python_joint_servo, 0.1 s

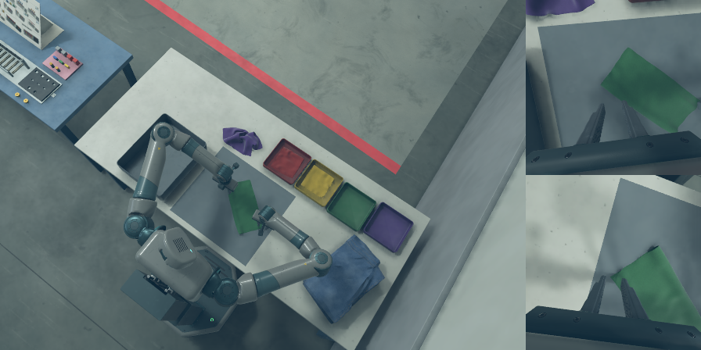R joints 84 41 -103 124 77 -76 -103, 478 -164 838, -1 3 -100, -13 99 3, 35. L joints 101 29 -115 117 90 -68 90, 512 109 891, 0 0 -100, 6 -100 0, 39. Torso joints 701. Base. Camera 24 -355 2976, 30 16 -94, 58 -81 5
right.servo_j([1.473, 0.713, -1.805, 2.156, 1.347, -1.334, -1.803])
right.gripper.move(0.035)
left.servo_j([1.758, 0.504, -2.000, 2.044, 1.565, -1.195, 1.568])
left.gripper.move(0.039)
torso.move(0.701)
base.move(0.000, 0.000, 0.000)

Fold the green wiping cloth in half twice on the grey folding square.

right.servo_j([1.463, 0.709, -1.808, 2.153, 1.336, -1.330, -1.787])
left.servo_j([1.755, 0.479, -1.999, 2.092, 1.544, -1.192, 1.418])
left.gripper.move(0.035)
torso.move(0.702)
